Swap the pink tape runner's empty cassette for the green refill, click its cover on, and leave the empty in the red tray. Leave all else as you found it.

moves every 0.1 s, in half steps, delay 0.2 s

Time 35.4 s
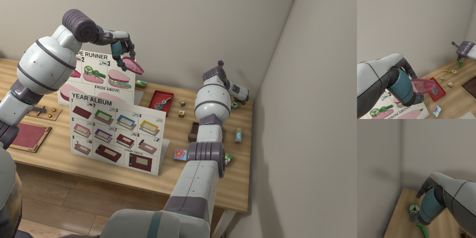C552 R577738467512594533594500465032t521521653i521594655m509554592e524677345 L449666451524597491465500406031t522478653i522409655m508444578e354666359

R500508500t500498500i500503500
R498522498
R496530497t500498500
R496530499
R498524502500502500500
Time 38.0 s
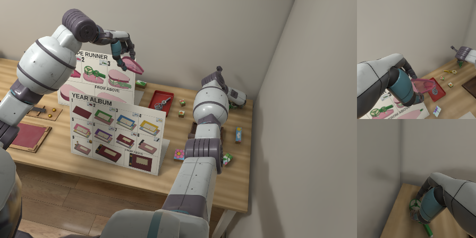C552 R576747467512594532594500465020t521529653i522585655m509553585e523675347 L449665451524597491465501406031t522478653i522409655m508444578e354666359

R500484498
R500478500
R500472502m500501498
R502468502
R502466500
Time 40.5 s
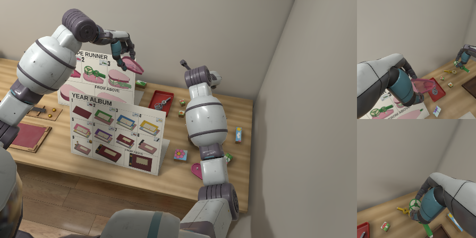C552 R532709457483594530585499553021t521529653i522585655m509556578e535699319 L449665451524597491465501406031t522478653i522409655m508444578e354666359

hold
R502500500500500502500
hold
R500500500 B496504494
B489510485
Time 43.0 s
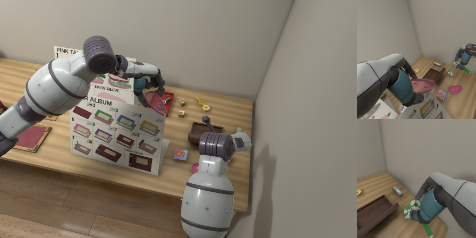C552 R552707375492594533597500524021t521529653i522585655m509556578e506699246 L478666402519597483431500427030t521478653i522409655m508444578e355666354

hold
hold
R483518503500478500500
R464538506502454500500
R455552500502442502500
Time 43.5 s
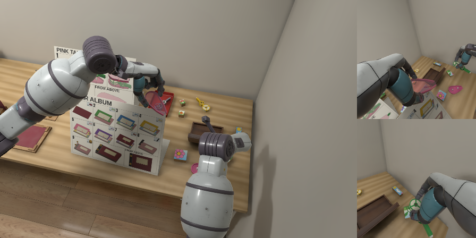C552 R551707376491594533597500526021t521529653i522585655m509556578e506699246 L478665402519597483431500427030t521478653i522409655m508444578e355666354

R454552498504438503500
R454556494504436503500
R451560492502436502500
R451560492502436502500
R450558494502436502500
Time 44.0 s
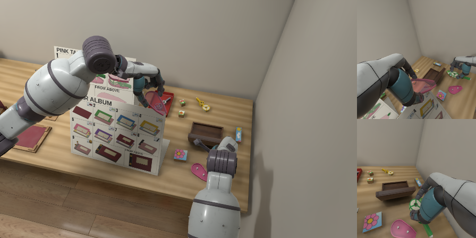C552 R539721375475594523569500573021t521529653i522585655m509556578e511700235 L478665402519597483431501427030t521478653i522409655m508444578e355666354

R454556496502438502500
R460554497500442502500
R467550501500452502500
R477542506502462500500
R485526506502476500500
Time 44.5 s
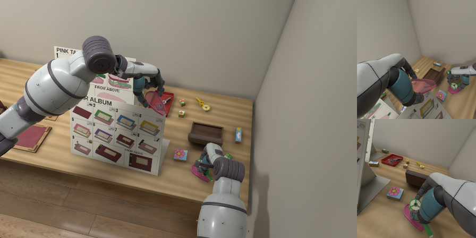C552 R526737373467594506520500598021t521529653i522585655m509556578e516697233 L478665402519597483431501427030t521478653i522409655m508444578e355666354

hold
hold
R500500498
hold
hold
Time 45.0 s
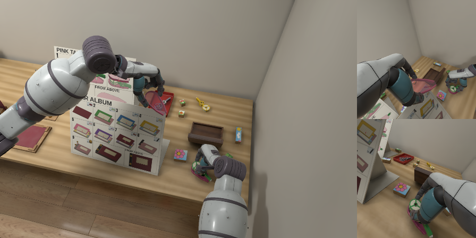C552 R524741374466594503506499600021t521529653i522585655m509556578e516696237 L478665402519597483431501427030t521478653i522409655m508444578e355666354

R504502501
R506504501500498500500
hold
R502500500
hold
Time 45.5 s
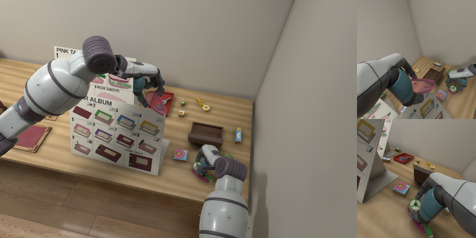C552 R524742374466594502505499600021t521529653i522585655m509556578e516695237 L478665402519597483431500427030t521478653i522409655m508444578e355666354

hold
R500502502
R500506502498498500500
R500510500
R500514500
R498516500
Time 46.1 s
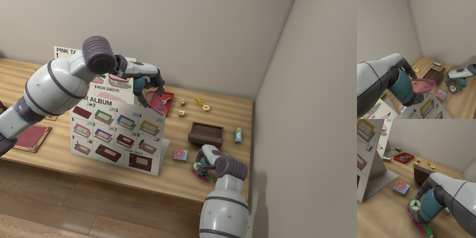C552 R525742374466594501504500600021t521529653i522585655m509556578e516695238 L478665402519597483431500427030t521478653i522409655m508444578e355666354

R498514500
R500512500
R502510500
hold
hold
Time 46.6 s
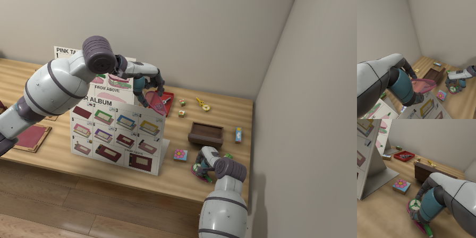C552 R525746374466594501504500600021t522529653i522585655m509556578e515696238 L478665402519597483431501427030t521478653i522409655m508444578e355666354

hold
hold
R498506500502500500500t500506499i501492498
Rt500502500i500497500
R498504500t500499500i500501500
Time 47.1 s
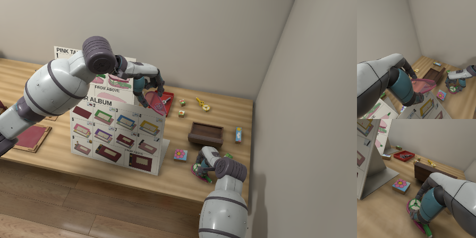C552 R525746374466594501504501600021t522529653i522585655m509556578e515695238 L478666402519597483431500427030t521478653i522409655m508444578e355666354

hold
Rt500498500
Ri500501500
Rt500496500i500503500
Rt500491501i499509500m500499504
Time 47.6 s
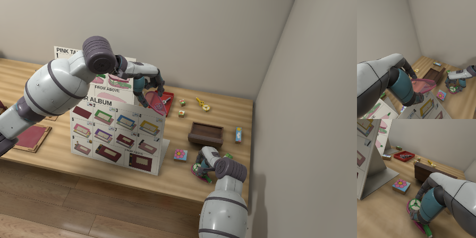C552 R525746374466594501504500600022t522529652i522587655m509556578e515696238 L478666402519597483431500427030t521478653i522409655m508444578e355666354

Rt499488501m500498509
Rt498487501i499505500m500498509
Rt498489501m500499509
Rt498491500
Rm500501504
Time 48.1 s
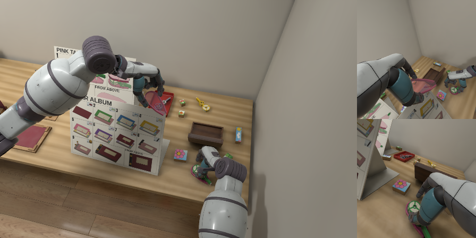C552 R525746374466594502504500600035t523520653i521596655m509554587e515696238 L478665402519597483431501427030t521478653i522409655m508444578e355666354

Rt497495500
R500504500t497497500
R500496500t497498500
R500484500t497500500 L503502496
R500466500t499502500 L518518477
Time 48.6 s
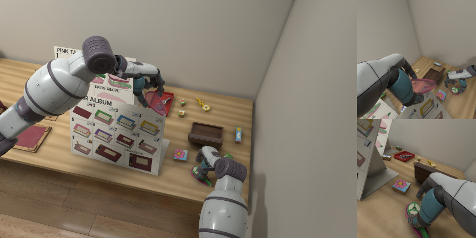C552 R524745374466594501504500600041t522514653i521596655m509555592e515695238 L478665402519597483431500427030t521478653i522409655m508444578e355666354

R499454494500502500500t501505500 L536540455
R490462466499510504500t502506500 L551562442500502500500
R479474435501520506500 L559574439502504502500
R474480414503530509500t501503500 L565582440502504502500
R478480405502536511500 L568584447502504500500
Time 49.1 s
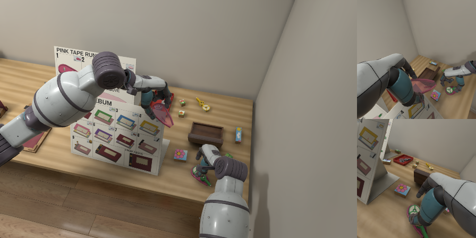C552 R523737370465594503510500600036t521519653i521596655m509555592e517695234 L486675392519597482431500428030t521478653i522409655m508444578e358671351

R478482401502538513500 L567590453
R476484403502536513500 L566596459500504500500
R481484411502530511500 L565600466500504500500
R486484427503522507500 L566602473500504498500e540528468
R493490458501512504500 L565606479500504498500e540524468
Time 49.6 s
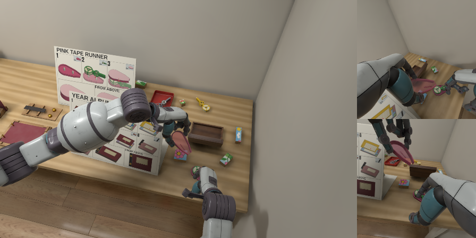C552 R517732347461590517538500592035t521520653i521596655m509555592e514704202 L502697380517597482428500430030t521478653i522409655m508444578e369681342

L562606482
R500502502 L557596485500502498500
L549584486
L537566488
L526548488502502498500
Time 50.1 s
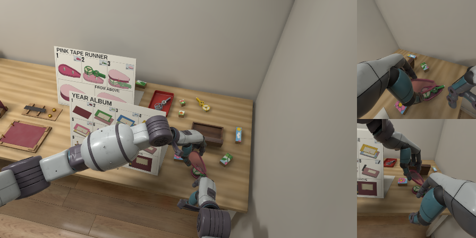C552 R515730338460589522548500588035t521520653i521596655m509555592e510706191 L521726373517597481426499433030t521478653i522409655m508444578e381687333

L513526494
L502508498500500498500
hold
hold
L502504490500504500500
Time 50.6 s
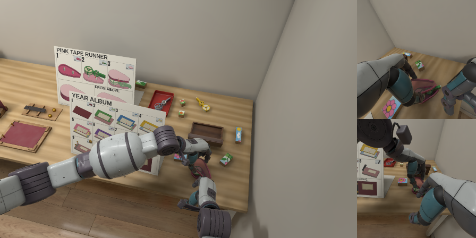C552 R515729338460589522548500588034t521520653i521596655m509555592e510706191 L525734371517597481425500434030t521478653i522409655m508444578e387689329

R500500498 L505506483500508500500
L502504486500506500500
hold
L500500500
hold
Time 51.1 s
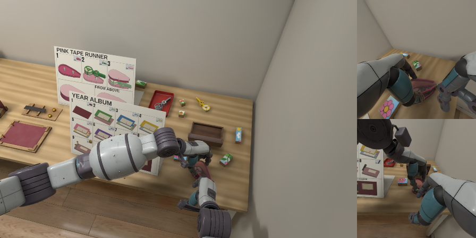C552 R515729338460589522548500588034t521520653i521596655m509555592e510706191 L526735368517597480423501437030t521478653i522409655m508444578e386689328

L500502500
L500504500
L502510498500502500500
L502516498
L500520500
L497518504
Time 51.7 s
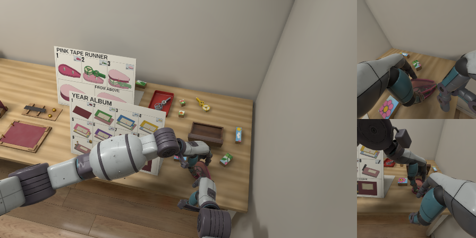C552 R515729338460589522548500588034t521520653i521596655m509555592e510706191 L526736368517597480422501437030t521478653i522409655m508444578e387689328

L497516506
L495516507
L495520507
L497520508
L497520506
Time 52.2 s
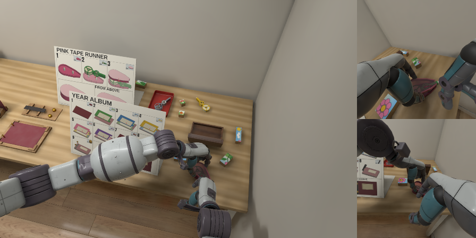C552 R515729338460589522548500588034t521520653i521596655m509555592e510706191 L525741369517597480422501438030t521478653i522409655m508444578e387690327

L497520504
L496518501
L498510502
hold
L500502500
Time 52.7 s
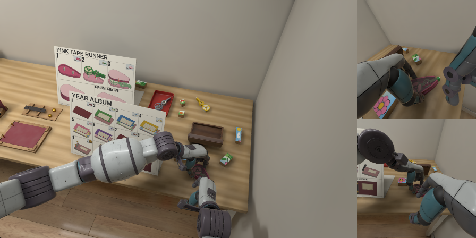C552 R515729338460589522548500588034t521520653i521596655m509555592e510706191 L524746371517597480422500438030t521478653i522409655m508444578e387691327

hold
hold
L500498500
L500494500
L500496500500498500500e497494506
L500500502e499494506
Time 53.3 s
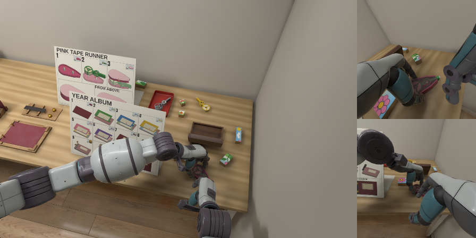C552 R515730338460589522548500588034t521520653i521596655m509555592e510706191 L524746371517597480422501437030t521478653i522409655m508444578e386691326

L500506502
L500510500
L500508500
L500510500
hold
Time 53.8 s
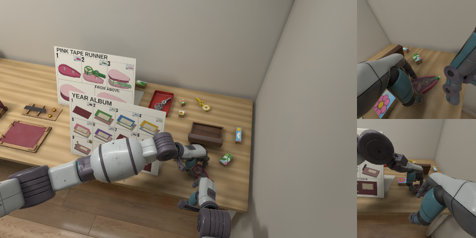C552 R515729338460589522548500588034t521520653i521596655m509555592e510706191 L524746371517596480423501437031t521478653i522409655m508444578e386691327

hold
L500502500
L500494502
L500490502
L498486502
L498486500
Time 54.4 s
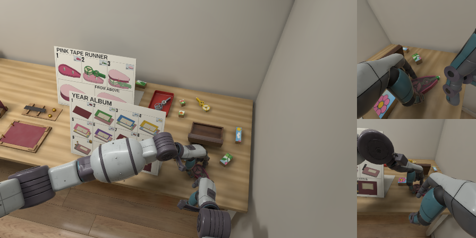C552 R514730338460589522548500588034t521520653i521596655m509555592e510706191 L524746371517596480422501437030t521478653i522409655m508444578e386691327

L500490500
hold
hold
L500500500
hold
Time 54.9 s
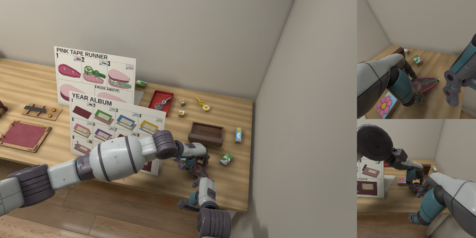C552 R515729338460589522548500588034t521520653i521596655m509555592e510706191 L524743371517597480422501437030t521478653i522409655m508444578e386690328

L500500500
L500506500
L498512498
L498514498
L500510500
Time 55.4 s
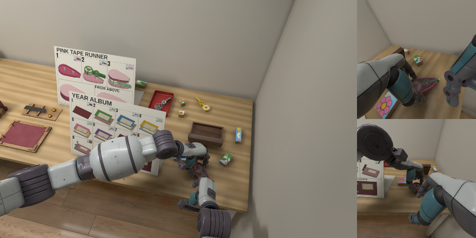C552 R515729338460589522548500588034t521520653i521596655m509555592e510706191 L524744371517597480422501437030t521478653i522409655m508444578e386690328

hold
L500502500
hold
hold
hold
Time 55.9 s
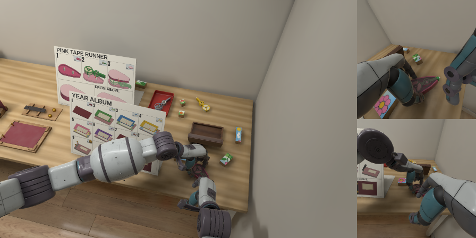C552 R515729338460589522548500588034t521520653i521596655m509555592e510706191 L524746371517597480422501437030t521478653i522409655m508444578e386691327

Lt503469493i505530492
Lt501489499i502510499
L500498500t500501500i500499500
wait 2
Lt500500499i499500500
Lt500502500i499498500
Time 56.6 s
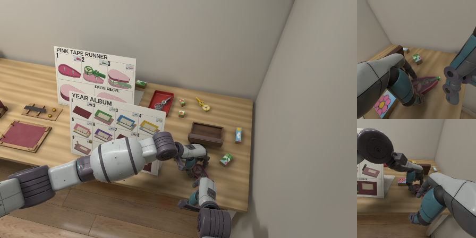C552 R515729338460589522548500588034t521520653i521596655m509555592e510706191 L524746371517597480422501437034t521480653i522407655m508444578e386691327

Lt500506500i500494500m500501504
Lt500508500i500490499m500502508
Lt500507500i500491500m500502509
Lt500503500i500495500m500501509
Li500499500m500500506
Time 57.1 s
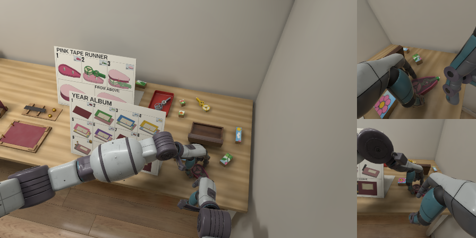C552 R515729338460589522548500588034t521520653i521596655m509555592e510706191 L524745371517597480422501437039t521484653i521403655m508445581e386691327

Lm500499504
Lm500499502
hold
L500492498m500500501
L502482498
L502468500
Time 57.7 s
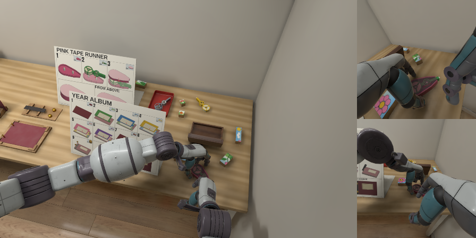C552 R515729338460589522548500588034t521520653i521596655m509555592e510706191 L524746371517597480422501437047t521488653i521396655m508446592e386691327

L500456502
L497442508
L492434513
L489432514
L490438512
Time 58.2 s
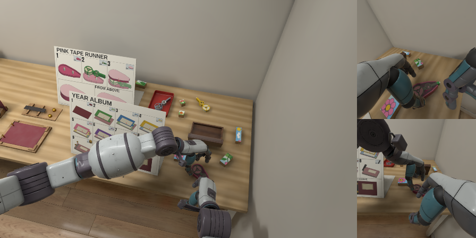C552 R515729338460589522548500588034t521520653i521596655m509555592e510706191 L524737371517597480423501437047t521488653i521396655m508446593e385689329

L493464507
L498488502
hold
hold
hold
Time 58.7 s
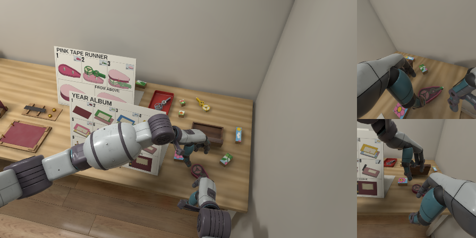C552 R515730338460589522548500588034t521520653i521596655m509555592e510706191 L522724374517597480423501437047t521488653i521396655m508446593e383686333

hold
hold
hold
hold
hold
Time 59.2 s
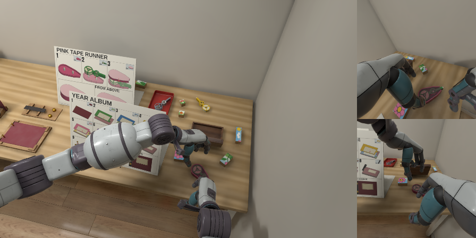C552 R515729338460589522548500588034t521520653i521596655m509555592e510706191 L522723374517597480422501437047t521488653i521396655m508446593e384686333

hold
hold
hold
hold
hold
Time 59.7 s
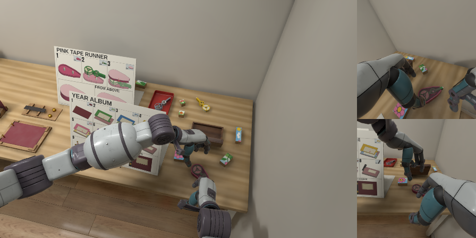C552 R515729338460589522548500588034t521520653i521596655m509555592e510706191 L522724374517597480422501437047t521488653i521396655m508446593e384686333

done
